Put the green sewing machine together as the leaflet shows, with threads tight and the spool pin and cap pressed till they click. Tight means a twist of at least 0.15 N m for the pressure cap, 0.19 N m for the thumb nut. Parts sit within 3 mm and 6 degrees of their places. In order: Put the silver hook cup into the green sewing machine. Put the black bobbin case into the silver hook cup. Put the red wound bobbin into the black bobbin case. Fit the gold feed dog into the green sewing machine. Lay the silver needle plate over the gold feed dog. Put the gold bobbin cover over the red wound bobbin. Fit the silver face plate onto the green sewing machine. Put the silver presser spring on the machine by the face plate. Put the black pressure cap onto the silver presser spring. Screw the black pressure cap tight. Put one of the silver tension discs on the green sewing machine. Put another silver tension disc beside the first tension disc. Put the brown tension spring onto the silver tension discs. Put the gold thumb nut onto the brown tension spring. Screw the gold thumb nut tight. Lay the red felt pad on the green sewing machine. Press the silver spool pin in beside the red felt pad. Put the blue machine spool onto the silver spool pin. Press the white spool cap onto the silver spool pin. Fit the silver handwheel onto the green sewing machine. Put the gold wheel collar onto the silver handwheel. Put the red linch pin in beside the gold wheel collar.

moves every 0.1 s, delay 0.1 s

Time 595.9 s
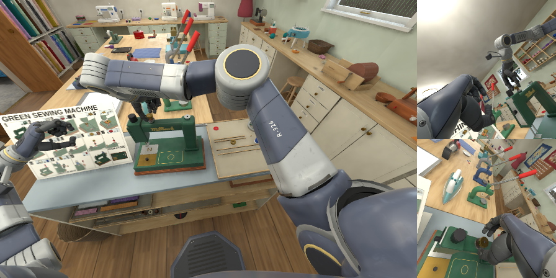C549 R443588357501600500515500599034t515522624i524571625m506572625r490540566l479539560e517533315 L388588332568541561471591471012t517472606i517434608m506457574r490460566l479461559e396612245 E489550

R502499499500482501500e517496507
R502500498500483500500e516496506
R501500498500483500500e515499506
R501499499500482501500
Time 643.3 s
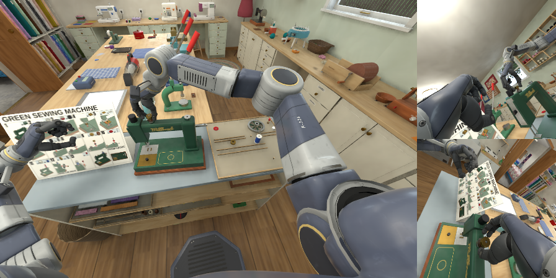C549 R443589356500600500406500533030t515524625i524568626m506569626r490540566l479539560e542547327 L388588332568541561471591471012t517472606i517434608m506457574r490460566l479461559e395612245 E489550

Rt500506500i500494500m500494500
Rt500501500i500493500m500494500
Ri500493499m500499499
Rt501507498i500497499m500497498
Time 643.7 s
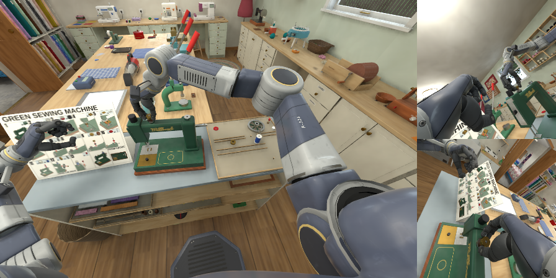C549 R443589356500600500406500533020t515527625i524561626m507564626r490540566l479539560e542547327 L388588332568541561471591471012t517472606i517434608m506457574r490460566l479461559e395612245 E489550

Rt502521494i499493497m499492496r500500498l500500498
Rt503530490i498490496m499488495r500500497l501500497
Rt503528491i498489496
Rt503526491r500500497l501500497
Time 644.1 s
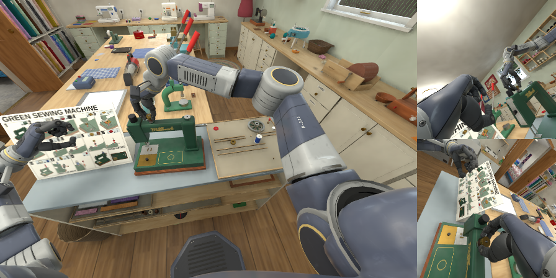C549 R443589356501600500406501533017t515529625i524559625m506563625r490540564l479539558e542547327 L388588332568541561471591471012t517472606i517434608m506457574r490460566l479461559e395612245 E489550

Rm500487495r500500497
Rt503528489i497488495m500486494l500500497
Rt503532487i497486494m499484493r500500497
R501499500t504535485i496485494m499483492l500500498
Rr500501497l500501498
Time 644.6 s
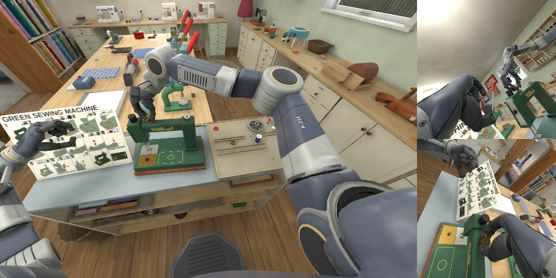C549 R443589356501600500406501533016t515530625i525558625m506563625r490540560l479539554e542547327 L388588332568541561471591471012t517472606i517434608m506457574r490460566l479461559e395612245 E489550

Rt504534485
Rr500501498l500501498
R501499501500500501500
hold
Rr500501499l500501499
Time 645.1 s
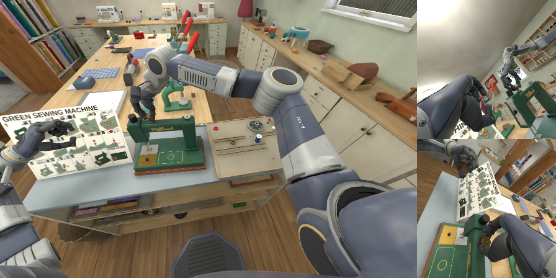C549 R443589356500600500405500532016t515530625i523558625m507563625r490541557l479540552e542547328 L388588332568541561471591471012t517472606i517434608m506457574r490460566l479461559e395612245 E489550

R501499501500501500500
R501499501500503500500
R500499500501506500500r499502499l500501500
R500498500501509500500
R500498500500511500500e498490498
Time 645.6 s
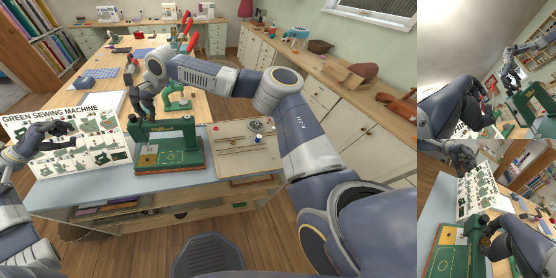C549 R443589355500600500407500536016t514530625i523558625m507563625r490542556l478541551e542546327 L388588332568541561471591471012t517472606i517434608m506457574r490460566l479461559e395612245 E489550

R500499501500509500500e498491498
R501498501501506501500
Rt509535485i498488495m498482492
hold
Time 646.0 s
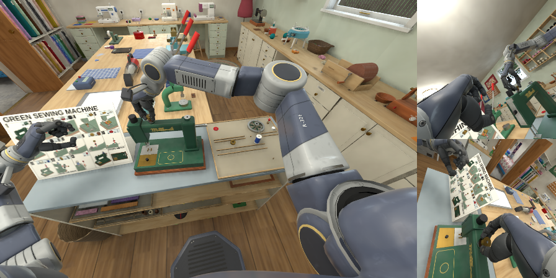C549 R442590355500600500412500547016t511530624i523557625m507564625r490543556l478542551e542543327 L388588332568541561471591471012t517472606i517434608m506457574r490460566l479461559e395613245 E489550

R501499501500501500500
hold
hold
R501499501500503500500
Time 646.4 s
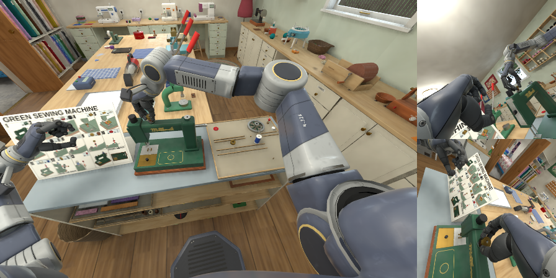C549 R442590355500600500412500548015t512530624i523557625m505563625r490543556l478542551e542543327 L388588332568541561471591471012t517472606i517434608m506457574r490460566l479461559e395613245 E489550

R501499501500506500500
R501499501500509500500
R502499501500511500500t511535485
R502499501501510500500
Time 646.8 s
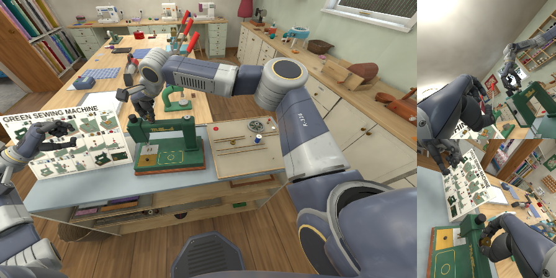C549 R443590355500600499418501557015t511530624i523557625m505564626r490543556l478542551e542541326 L388588332568541561471591471012t517472606i517434608m506457574r490460566l479461559e395613245 E489550

R502499502501507500500
R504499503500504500500t498526488i498489495m501478489
R506499501500502500500t495518491i498487495m501484493
Ri498487495
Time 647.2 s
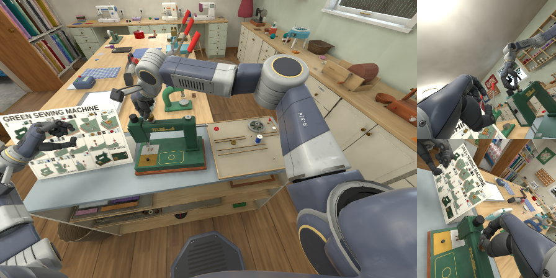C549 R442590355499600500422500562000t525549618i522554624m510558624r490543556l478542551e542540325 L389589332568541561471591471012t517472606i517434608m506457574r490460566l479461559e397613245 E489550

R507499499t494515492i498486494
Rt494516492i498485494m497485493
Rm497484493
Rt496515493i497485494
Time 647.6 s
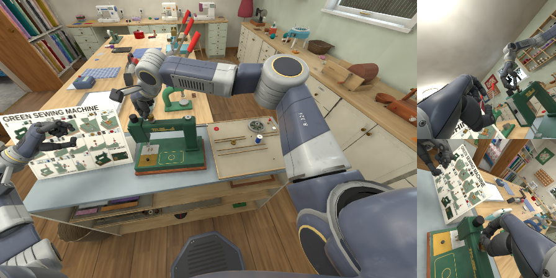C549 R442590355499600500422499562000t525550619i524555625m508559625r490543556l478542551e542540326 L389589332568541561471591471012t517472606i517434608m506457574r490460566l479461559e397613245 E489550

Rt494505497i498492496m498491495r500499502l500499501
Rt492486503i500506499m501504498r500498506l501499503
Rt490473505i502516500m501513500r500499506l501497506
Rt489469506i502516501m501514501r500498508l501498507
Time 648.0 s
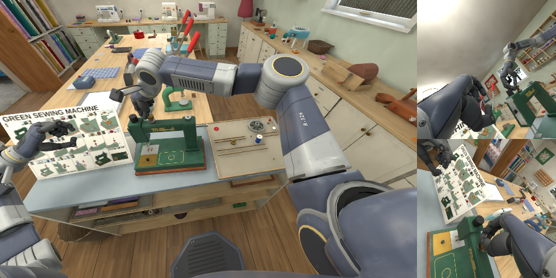C549 R442590355499600500422499562000t525548618i524561624m506563624r490541560l478540554e542540325 L389589332568541561471591471012t517472606i517434608m506457574r490460566l479461559e397613245 E489550

Rt487465506i499511501r500499505
Rt487471502m500503500
Rt496491500r500500501l500500501
Rt501504500
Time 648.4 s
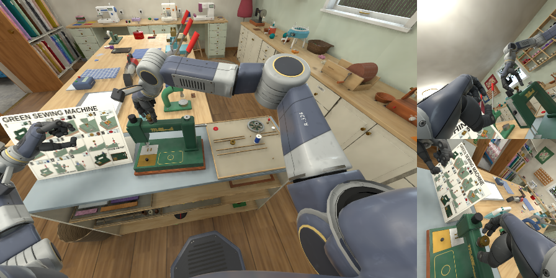C549 R443590356500600500422500563044t512513624i524572625m506573625r490540565l479539559e541540326 L388588332568541561471591471012t517472606i517434608m506457574r490460566l479461559e395613245 E489550

Rt503509500
Rt503507500
hold
hold
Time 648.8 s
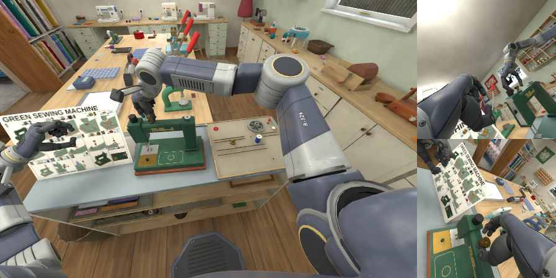C549 R443590356500600500422500563037t514520624i523572625m506573625r490540566l478539559e542540326 L388589332568541561471591471012t517472606i517434608m506457574r490460566l479461559e396613245 E489550

hold
hold
hold
hold
R502499500
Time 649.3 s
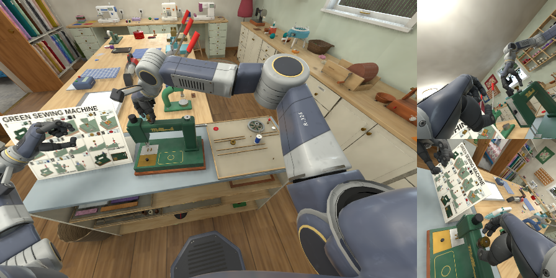C549 R443590356500600500422500563036t515521624i523572625m506573625r490540566l478539559e541540326 L388589332568541561471591471012t517472606i517434608m506457574r490460566l479461559e396613245 E489550

R502498501
hold
hold
hold
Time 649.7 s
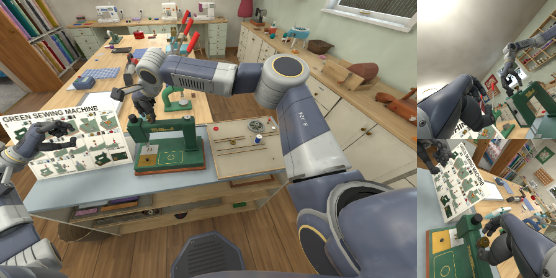C549 R443589356500600500422500563036t515521624i523572625m506573625r490540566l478539559e541540326 L388588332568541561471591471012t517472606i517434608m506457574r490460566l479461559e396613245 E489550

Rt500504500i500495500m500495500
hold
Rt500504500i500495500m500495500
Rt500504500i500495500m500495500
Rt500504500i500495500m500495500
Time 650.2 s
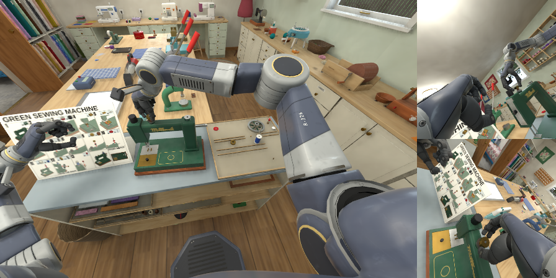C549 R443589356500600500422500563027t515525624i523567625m506567625r490540566l478539559e541540326 L388588332568541561471591471012t517472606i517434608m506457574r490460566l479461559e396613245 E489550

Rt500501500i500495500m500495500
Rt500499500i500495500m500495500
Ri500495500m500495500
Rt500502500i500499500m500499500
